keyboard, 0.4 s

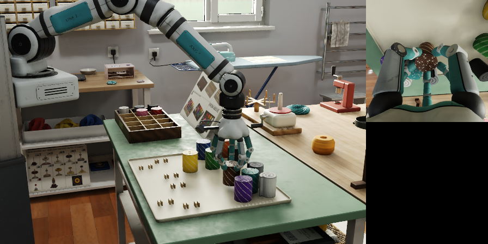R 144 510 1271, 0 100 0, 70 0 71, 48, tips 0 -31 146, 29 -9 146, 18 25 146, -19 27 146, -31 -11 147. Base. Camera 1396, 0 28 96, 100 1 0

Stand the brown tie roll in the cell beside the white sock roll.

> a16 r62 w26 q2 x15
